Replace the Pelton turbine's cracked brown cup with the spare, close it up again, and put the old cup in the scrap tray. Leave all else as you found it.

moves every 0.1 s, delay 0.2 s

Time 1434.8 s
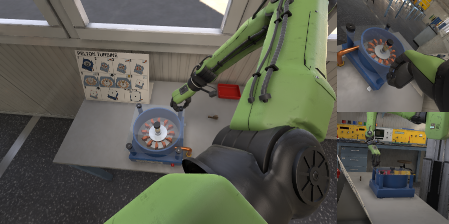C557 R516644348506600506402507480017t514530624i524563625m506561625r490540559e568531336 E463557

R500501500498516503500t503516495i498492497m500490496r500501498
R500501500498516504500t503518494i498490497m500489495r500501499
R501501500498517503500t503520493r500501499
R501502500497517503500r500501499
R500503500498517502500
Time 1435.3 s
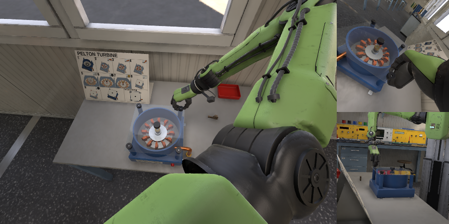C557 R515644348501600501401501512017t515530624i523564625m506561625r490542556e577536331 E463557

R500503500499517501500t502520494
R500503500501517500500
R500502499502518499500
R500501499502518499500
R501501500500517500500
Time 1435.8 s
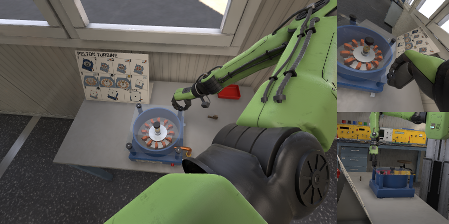C557 R515645349500600500408500539017t514529624i523563625m506560624r490543556e582539329 E463557

R501500500498517500500
R501500500497517500500
R500500500496517499500
R500500500496517498500
R500500500497517498500
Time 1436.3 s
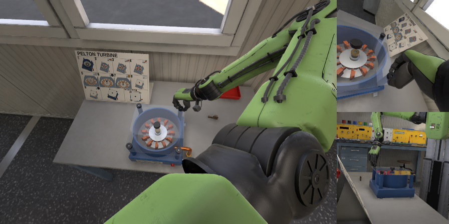C557 R515644349500600497427502568017t514530624i523563625m506561625r490543556e581538329 E463557

R500500500499516498500
R500500500500515497500
R499501500501515498500
R499501500502515499500
R499501499503514500500i499491497m500492497
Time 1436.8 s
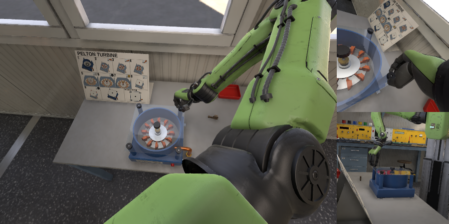C557 R515644349503600495450506586018t515529624i523563625m506560625r490543555e568533336 E463557

R500501499503513501500
R500501499503513502500
R500501500502510502500
hold
Rt504521493m500491496
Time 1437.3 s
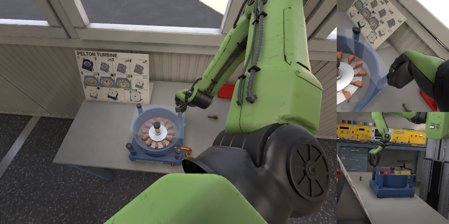C557 R515644349500600499471501596017t514530624i523563625m506561625r490543556e556532341 E463557

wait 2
Rt502511497i499495498m500495498
Rt499500500i500499500m499500500
Rt500498500i500501500m500501500
Rt500497500i500503500m500503500
Rt500497500i500504500m500504500
Rt501493500i500508500m500510500r500499503
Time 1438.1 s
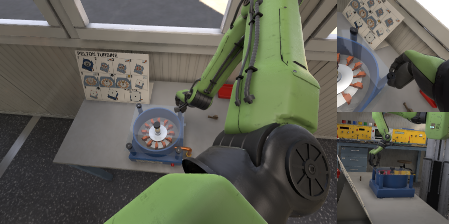C557 R515645349499600499472501596021t514527624i524564625m506562625r490543555e555532341 E463557

Rt501493500i500507500m500510500r500499505
Ri500505500r500499505
Ri500503500r500499506
Rr500499505
R500500500500497499500r500499504
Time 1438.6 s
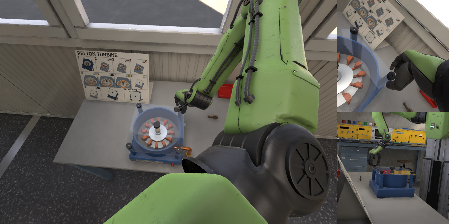C557 R515645349500600499472501596038t514520624i524573625m506573625r490542560e555532341 E463557

R499499500499493498500
R499499500497489498500r500500501
R500500500497487499500
R501500500497486499500
R501499500498485500500
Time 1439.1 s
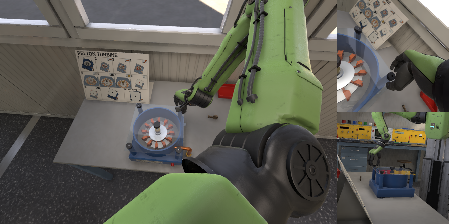C557 R515644349502600497463503593040t515519624i524574625m506574625r490540565e559531340 E463557

R500499500498485502500
R500499500499485503500
R500500499501484503500
R500500500502484502500
R500500500503484502500
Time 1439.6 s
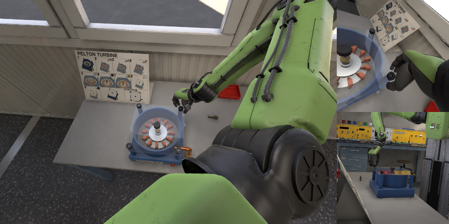C557 R515644349502600495437505578040t515519624i524574625m506574625r490540566e577536332 E463557

R500500499504483501500
R500500499504483500500
R499501499502483500500
R499502500501483500500
R499502500499483501500
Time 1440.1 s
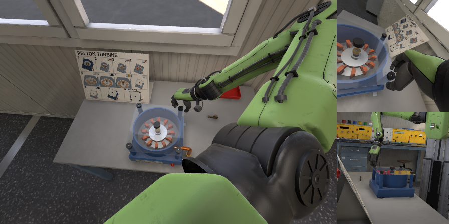C557 R515645348501600501417500555040t515519624i524574625m506574625r490540566e583540328 E463557

R500500501498483501500
R501498501498483501500
R500498500499483499500
R500498499501483498500
R499498499502483498500
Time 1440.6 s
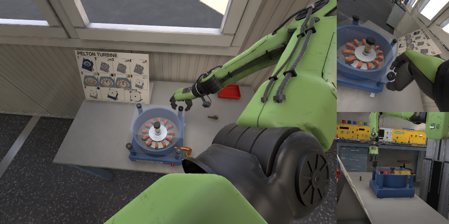C557 R515645348499600499404499526040t515519624i524574625m506574625r490540566e580538330 E463557

R499498499503484497500
R500500499503484497500
R500500500502484497500
R500500499502484497500
R499500499502485497500
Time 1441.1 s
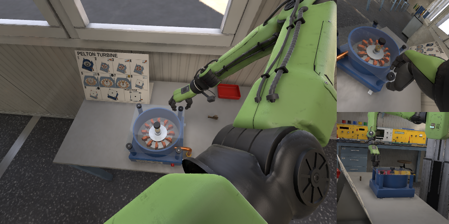C557 R516644348504600504400504496040t515519624i524574625m506574625r490540566e573533334 E463557

R499500499501486497500
R499499500501486498500
R499499500501487498500
R499499500500487498500
R499500500500490498500
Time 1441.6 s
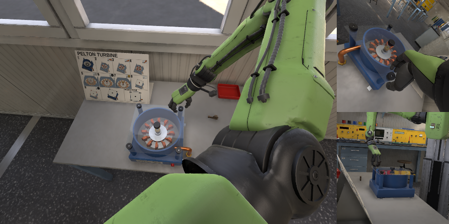C557 R516644348507599508404509472040t515519624i524574625m506574625r490540566e566530337 E463557

hold
R500500500
hold
Rt500505500i500496500m500496500
hold
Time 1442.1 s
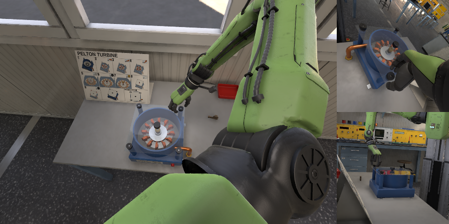C557 R516644348508599509409511459040t515519624i524574625m506574625r490540566e561529339 E463557

Ri500496500m500496500
Rt500504500i500496500m500496500
Rt500504500i500496500m500496500
Ri500496500m500496500
Rt500504500i500496500m500496500
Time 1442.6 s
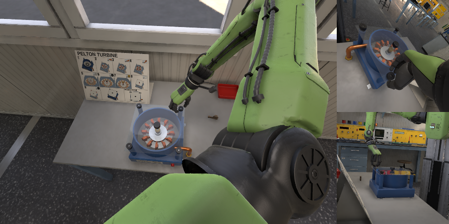C557 R516644348508599509409511460029t515525624i524568625m506568625r490540566e561529339 E463557

Rt500504500i500496500m500496500
Rt500499500i500496500m500496500
Rt500499500i500501500m500495500
R500500500500502501500t501506498i500499499m500499499
R501500500500507501500t501515496i499495498m500495497r500500498
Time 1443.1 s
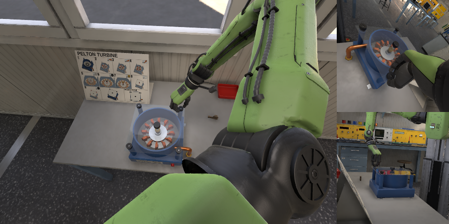C557 R516644348508599509409511460022t515527625i524564625m506563626r490540566e561529339 E463557

R501501500499512502500t502517496i499493498m500494497r500500497
R501500499499513502500t502512497i499494499m500494498
R500500499499514502500t503513497i499493499m500493498r500500497
R500501499499514502500t503515496i499492498m500492497r500500497
R500501500498515503500t503518495i499491497m499491496
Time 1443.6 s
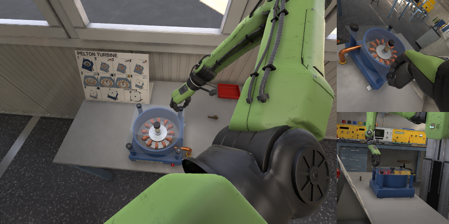C557 R516644348507600507403508478019t514530624i524564625m506563625r490541562e567531336 E463557

R501501499498515503500t504520494i498491497m499491496r500500497
R501501500498516503500
R500501500498517503500r500501497
R500502500498517503500
R501502499497517503500
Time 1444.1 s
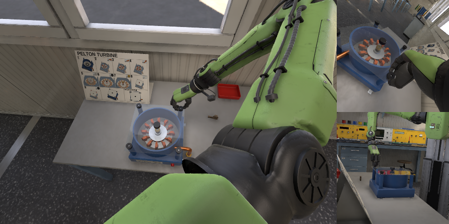C557 R515644348502600502400502506018t513530624i523563625m506562624r490541558e576535332 E463557

R500503499498517502500r500501499
R500503499499517501500
R500503499501517500500
R500502498502517499500t505521493m500494498r500501499
R500501498501518499500
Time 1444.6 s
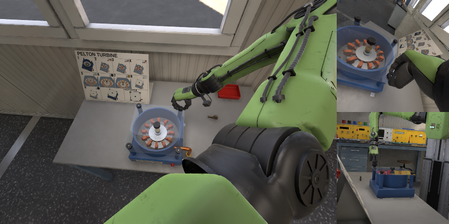C557 R515645349500600500407500536017t513530624i523562625m505561624r490542556e581539329 E463557

R500501499500518500500
R501500500498517500500
R500499500497517500500
R500499500496517500500t507520494i499491497
R499500500496517499500
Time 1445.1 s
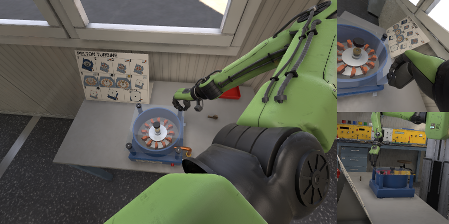C557 R515644349500600499423501564017t513530624i523563625m505561624r490543555e582539328 E463557

R499500499497516497500
R498500499499516497500
R498500499500516497500
R498500499501515498500
R498500499501514499500
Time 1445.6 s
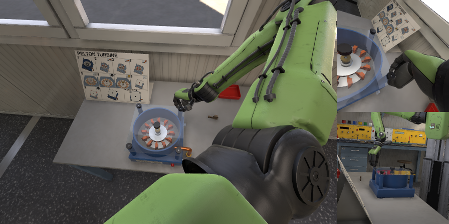C557 R515644349502600495445505584017t514530624i524563625m505561624r490543555e571534335 E463557

R498500499502514500500
R499500499503514500500
R499500499503513501500
R498500499502510501500
hold
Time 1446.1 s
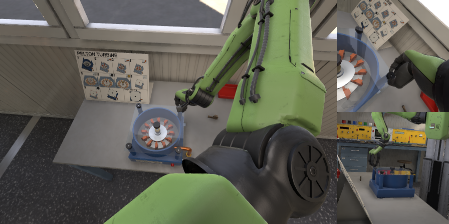C557 R515644349501600499468501595017t514530624i524563625m505561624r490543555e558532340 E463557

R498500500500501500500
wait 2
Rt503511497i499495498m500497499
Rt500501500i500499500m500499500
R498500500t500498500i500501500m500502500
Rt501497500i500503500m500503500
Rt501497500i500504500m500504500
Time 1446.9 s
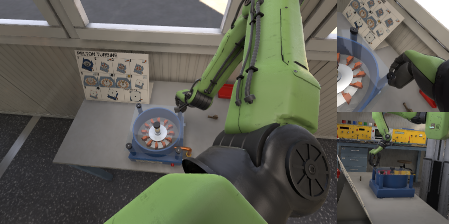C557 R515644349500600500472500596019t513529624i524563625m505562625r490543555e556532341 E463557

Rt501493500i500508500m500509500r500499503
Rt501493500i500507501m501509501r500498506
R500500500i500505501r500498507
Rt501498500i500503500r500498506
Rm500501500r500499504
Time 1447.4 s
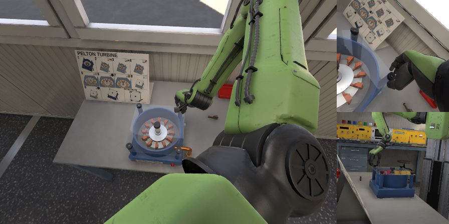C557 R515644349500600500472500596036t514521624i524572625m506572625r490541560e555531341 E463557

Ri500501500m500501500r500500503
Rr500500502
R500500500499497499500
R500500500498493498500
R500499500497489498500
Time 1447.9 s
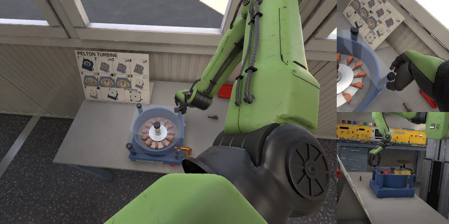C557 R515644349500600499471501596040t515520624i524574625m506574626r490540566e556531341 E463557

R500499500497487499500
R499499501497486499500
R500499501498486500500
R500499500498485501500
R501499500499485502500
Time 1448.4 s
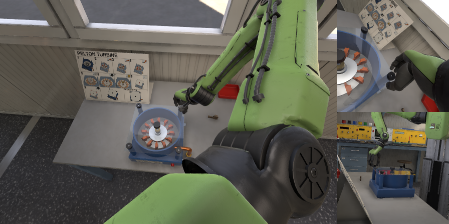C557 R515644349503600495451506587040t515520624i524574625m506574626r490540566e567532337 E463557

R501500500500484503500
R500500499502484503500
R500501499503484502500
R500501499504484501500
R499501500504483501500
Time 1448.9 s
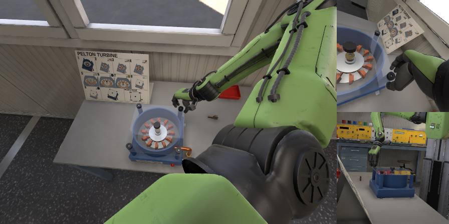C557 R515644348501600496428503570040t515520624i524574625m506574626r490540566e581538329 E463557

R499501499503483500500
R500502500501483500500
R500502500499483501500
R500500500498483501500
R500499500498482500500
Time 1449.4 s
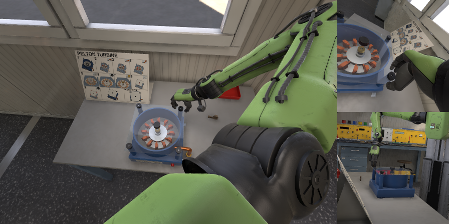C557 R515645348500600501410500544040t515520624i524574625m506574626r490540566e583540328 E463557

R500498500499483499500
R500498500501483498500
R499498499502483498500
R499498499503484497500
R500499499503484497500
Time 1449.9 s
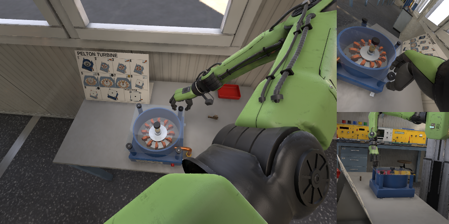C557 R515644348501600500401501514040t515520624i524574625m506574626r490540566e578536331 E463557

R500499500502484497500
R500499500502484497500
R500500499502485497500
R500500499501486497500
R500500499501486497500
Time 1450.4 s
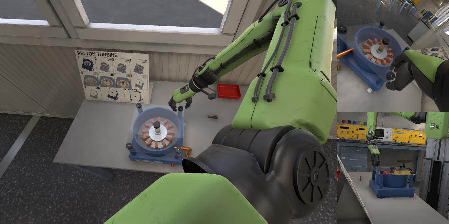C557 R516644348505600506401506485040t515520624i524574625m506574626r490540566e569532335 E463557

R499499500501487498500
R499499500501488498500
R500499499500490499500
R500500499
R500500500
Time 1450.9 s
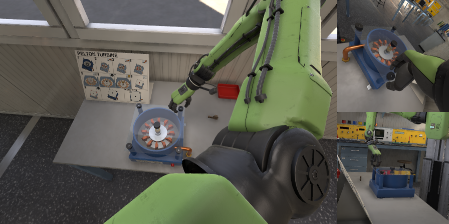C557 R516644348507599509408510462040t515520624i524574625m506574626r490540566e562529338 E463557

hold
Rt500505500i500495500m500495500
hold
Rt500505500i500494500m500495500
Rt500504500i500494500m500494500
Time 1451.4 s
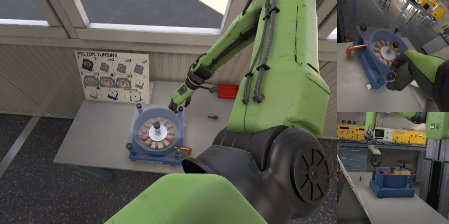C557 R516644348507599509409510459035t515522624i524572626m506571626r490540566e561529338 E463557

Rt500504500i500494500m500495500
Rt500504500i500494500m500494500
Rt500504500i500494500m500494500
Rt500504500i500499500m500499500
R500500500500503500500t501507498i499496498m500496498r500500499
